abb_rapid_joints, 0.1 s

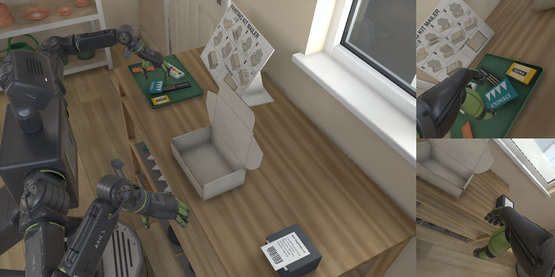R joints 123 89 -84 133 93 -89 40, 339 -325 953, 0 -1 -100, 100 8 0, 78, tips 15 1 124, 21 93 126, 4 93 126, -12 94 122, -27 93 108. L joints 99 92 -89 103 95 -62 -4, 439 457 858, 3 -1 -100, -97 26 -3, 69, tips 15 -5 124, 24 -89 125, 6 -89 126, -10 -40 66, -21 -39 60. Torso joints 234. Base. Camera 290 -902 1843, 20 68 -71, 97 -26 2
T_ROB_R: MoveAbsJ [122.8,89.0,-84.2,132.8,92.9,-89.3,39.8], vmax, fine, tool0;
T_ROB_R: g_MoveTo 77.6;
T_ROB_R: Set_thumb [14.7,0.7,124.4];
T_ROB_R: Set_index [20.7,93.5,125.7];
T_ROB_R: Set_middle [3.8,93.1,125.6];
T_ROB_R: Set_ring [-12.3,93.9,121.8];
T_ROB_R: Set_little [-26.8,93.2,107.7];
T_ROB_L: MoveAbsJ [99.5,91.7,-88.6,102.8,94.6,-62.0,-4.1], vmax, fine, tool0;
T_ROB_L: g_MoveTo 69.3;
T_ROB_L: Set_thumb [14.9,-5.0,124.1];
T_ROB_L: Set_index [24.0,-89.1,125.4];
T_ROB_L: Set_middle [6.0,-89.5,125.6];
T_ROB_L: Set_ring [-10.3,-39.8,66.4];
T_ROB_L: Set_little [-21.1,-39.3,59.7];
Set_torso [233.9];
Set_base [0.0,0.0,0.0];

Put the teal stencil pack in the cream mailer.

T_ROB_R: Set_thumb [14.6,0.5,124.4];
T_ROB_R: Set_index [20.7,93.1,125.7];
T_ROB_R: Set_middle [4.1,92.6,125.6];
T_ROB_R: Set_ring [-12.2,93.5,121.7];
T_ROB_R: Set_little [-27.2,95.3,107.6];
T_ROB_L: MoveAbsJ [97.6,92.0,-89.8,102.0,94.9,-59.2,-5.8], vmax, fine, tool0;
T_ROB_L: g_MoveTo 69.5;
T_ROB_L: Set_thumb [14.9,-5.3,124.1];
T_ROB_L: Set_index [24.0,-88.9,125.4];
T_ROB_L: Set_middle [6.0,-89.3,125.6];
T_ROB_L: Set_ring [-10.4,-39.8,66.4];
T_ROB_L: Set_little [-20.6,-39.4,59.8];
